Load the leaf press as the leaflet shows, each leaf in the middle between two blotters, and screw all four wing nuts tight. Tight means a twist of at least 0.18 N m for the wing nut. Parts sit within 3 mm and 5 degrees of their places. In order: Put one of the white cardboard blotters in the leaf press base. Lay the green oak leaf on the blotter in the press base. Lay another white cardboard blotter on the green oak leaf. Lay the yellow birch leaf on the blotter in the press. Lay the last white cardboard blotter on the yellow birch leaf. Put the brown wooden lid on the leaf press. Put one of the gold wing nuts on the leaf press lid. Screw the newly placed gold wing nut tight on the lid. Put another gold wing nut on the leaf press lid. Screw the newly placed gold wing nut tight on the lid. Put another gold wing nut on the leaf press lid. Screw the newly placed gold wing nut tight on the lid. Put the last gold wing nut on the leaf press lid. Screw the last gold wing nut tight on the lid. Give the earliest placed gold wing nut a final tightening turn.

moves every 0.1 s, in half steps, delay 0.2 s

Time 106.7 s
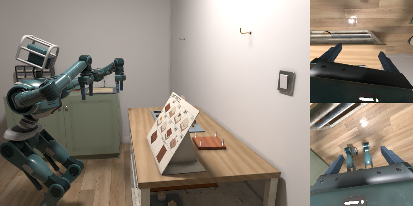C514 R403584608500600500490500400110e374562547 L438593705500600500510500600110e387568750

hold
R500496500 L500496500
R500484500e500484500 L500484500e500484500
R500468500e500468500 L500468500e500468500
R500454500e500456500 L500454500e500456500
R500446500e500452502 L500446500e500452498
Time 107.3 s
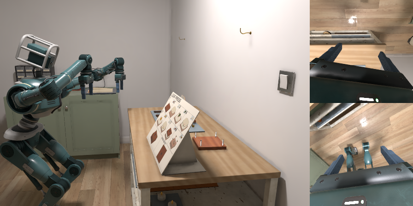C514 R403580608500600500490500400110e374559547 L438589705500600500510500600110e387565750

R500450500e500452502 L500450500e500452498
R500456500e500456500 L500456500e500458500
R500458500e500456500 L500458500e500458500
R500456500e500456500 L500456500e500456500
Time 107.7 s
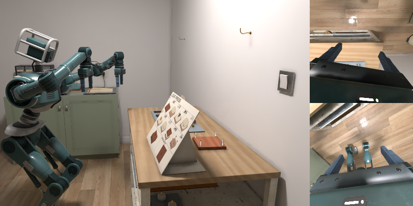C514 R403570608500600500490500400110e374549547 L438579705500600500510500599110e387555750

R500456500e500456500 L500456500e500456500
R500456500e500456500 L500458500e500456500
R500458500e500458500 L500460500e500458500
R500464500e500462498 L500464500e500462502
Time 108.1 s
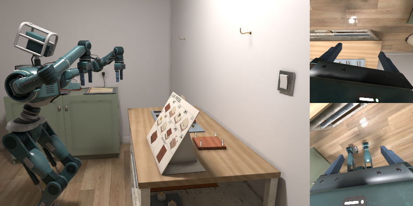C514 R403561608500600500490500400110e374540547 L438570705500600500510500599110e387546750

R500476500e500470496 L500474500e500468504
hold
hold
hold
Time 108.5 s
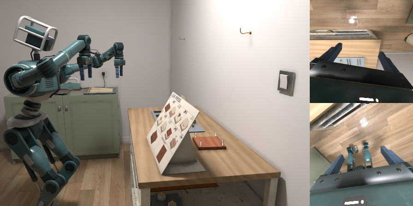C514 R403555608500600500490500400110e374534547 L438564705500600500510500599110e387539750

hold
hold
hold
L500502504498498502500
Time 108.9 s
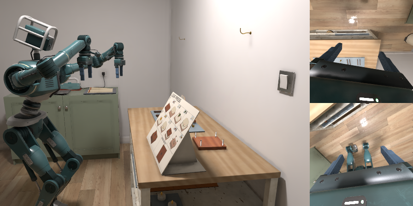C514 R403555608500600500490500400110e374534547 L438564705500600500510500600110e387540750

L501510516494492504500
L502520530490484505500
L503528546485478509500
L502536560481470511500
L501542576477462513500
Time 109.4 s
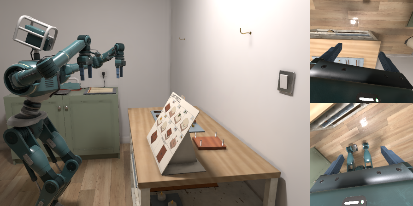C514 R403555608500600500490500400110e374534547 L438567709497600494502506600110e384543754

L496548594475454514500
L489552607473448516500
L482556623471442516500
L471556636471436514500
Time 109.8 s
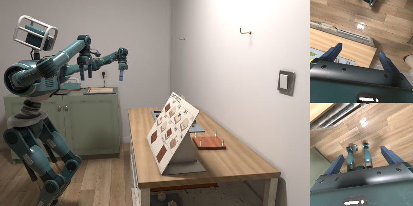C514 R403555608500600500490500400110e374534547 L438576726492597476473521594110e375550765

L460552650475430514500
L445546659477426513500
L433536666481422511500
L418524673485420509500
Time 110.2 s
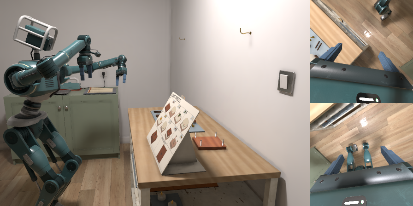C514 R403555608500600500490500400110e374534547 L431588755499589455431532565110e356555776

L406508674490420505500
L388500679496420506500
Re500502500 L351508691505418518500e397466507
L311518696512414531500e404456500
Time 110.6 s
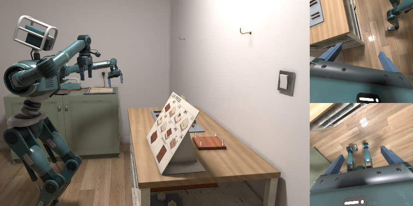C514 R403555608500600500490500400110e374534547 L413592790522585451406532513110e333553782

L273514687519414541500e412454494
L251502660521418543500
L251484626519424543500
R500500500 L267468593518432537500
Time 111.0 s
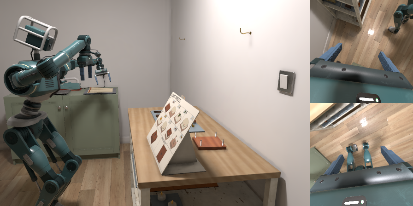C514 R403555608500600500490500400110e374534547 L373594829525594475410513457110e315544781

L295460563516442533500
L331460541514454527500
L370464523511466521500
L415474512507476514500
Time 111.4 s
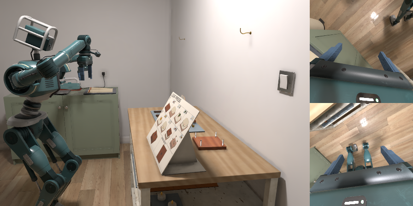C514 R403555608500600500490500400110e374534547 L327587847508600495438501421110e304536777

L456488505503488508500
hold
L498502500
hold
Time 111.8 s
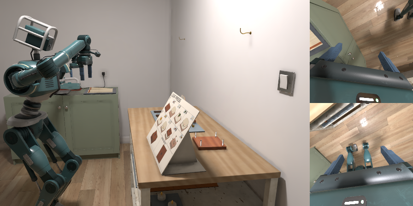C514 R403555608500600500490500400110e374534547 L312582850500600500450500413110e302534776

L502500500500500500500
B501500499
B506499493
B515499482
L502500498 B525498471
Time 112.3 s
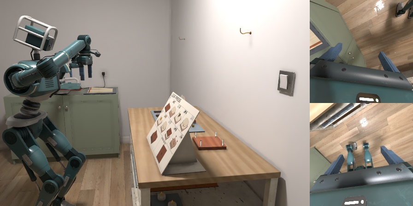C514 R403555608500600500490500401110e374534546 L312582850500600500450500413110e303534776

B534496461
B542495452
B549494443
B555493435
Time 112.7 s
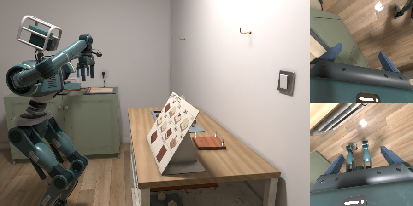C514 R410555597500600500481500402110e375534537 L341582846500600500442500418110e329534772

B560491429
B565490424
B568489420
B570489417
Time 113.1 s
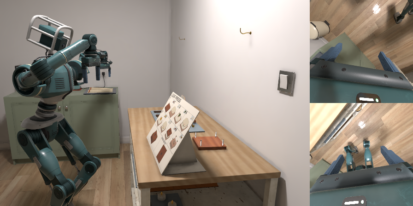C514 R421555572500600500463500407110e375534519 L401582830500600500428500431110e377534759

B571489416
B571489417
B569489419
B566490422
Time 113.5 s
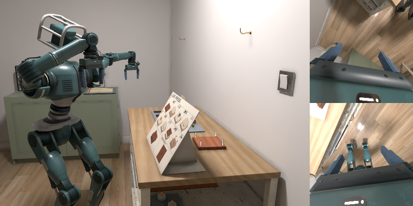C514 R427555538500600500442500419110e370534497 L469582793500600500413500450110e430534730

B562491426
B557492432
B551493440
B544494448
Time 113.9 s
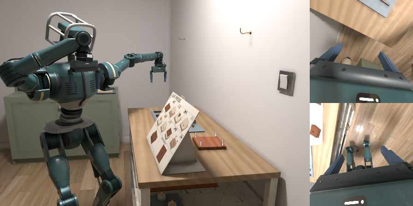C514 R426555506500600500425500434110e362534480 L523582746500600500405500470110e469534694

B536496457
B528497467
B519498478
B510499489
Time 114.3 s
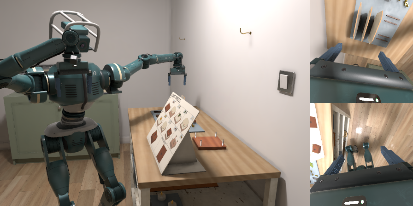C514 R421556486500600500416501445110e355534470 L552582709500600500401500484110e489534669

hold
hold
hold
hold
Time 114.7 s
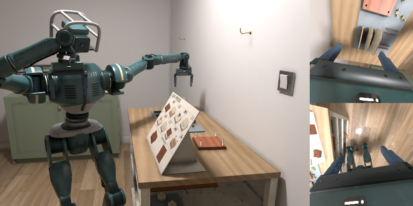C514 R420555482500600500415500448110e353534469 L557582701500600500401500487110e492534665

L500500500500500500460
L500506500500500500460
L502512501500500500460
L502520501500500500460
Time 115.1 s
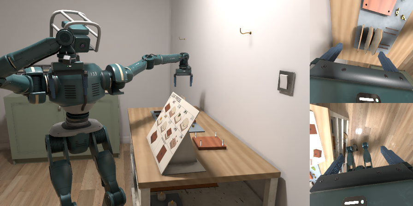C514 R420555482500600500415500448110e353534469 L557582702500600500401500487099e492534665

L500526500500500500460
L499528502500500500460
L500528503500498500462
L502528501
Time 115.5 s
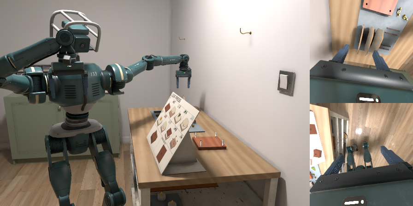C514 R420555482500600500415500448110e354534469 L557587702500600500401500487063e491536666

L503528500
L502528501
L500528500
L500528500
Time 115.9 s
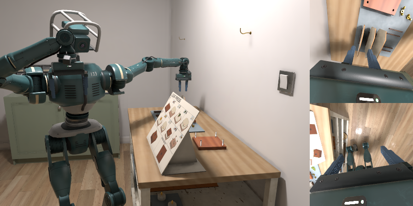C514 R420555482500600500415500448110e354534469 L557593702500600500401500486030e491539666

L499528502
L502530501
L502532501
L500526500
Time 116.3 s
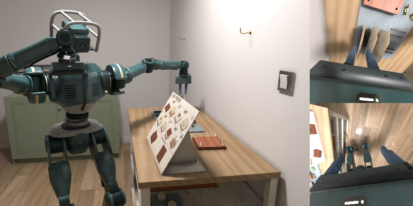C514 R420555482500600500415500448110e354534469 L557599702500600500401500486030e491541667

L500518500
hold
hold
hold
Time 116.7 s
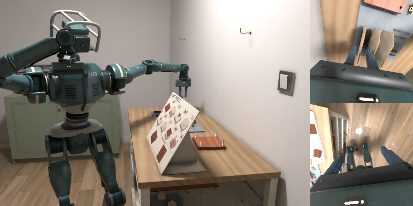C514 R420555482500600500415500448110e353534469 L557603702500600500401500486030e491543667

L500500500500500500470
hold
hold
hold
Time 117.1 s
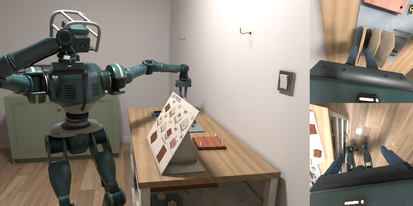C514 R420555482500600500415500448110e354534469 L557603702500600500401500486016e491543667

hold
hold
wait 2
L500480500
L499458502
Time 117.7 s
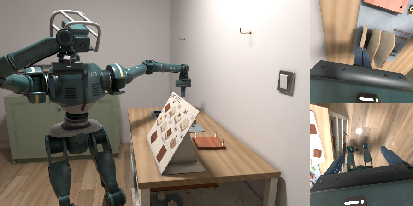C514 R420555482500600500415500448110e354534469 L557604702500600500401500486002e491543667

L499432502
L497416500
L498406493502498501500
L499404486500494503500
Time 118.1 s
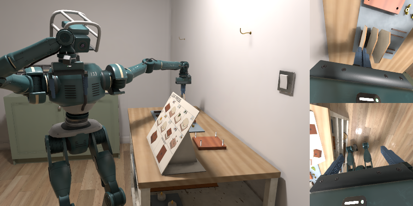C514 R420555482500600500415500448110e354534469 L557593702500600500401500486002e492538666

L503408457496486510500
L505414427496476517500
L510420397495468524500
L513428379490462526500
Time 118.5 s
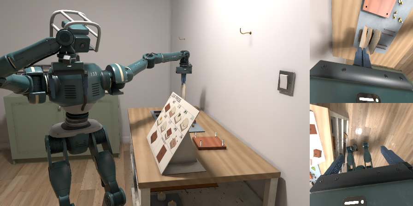C514 R420555482500600500415500448110e353534469 L557574696496600499402496480002e496529660

L511452366486458528500
L509476362485458527500e527474454
L507496361482458527500e517472459
L506508362482458527500
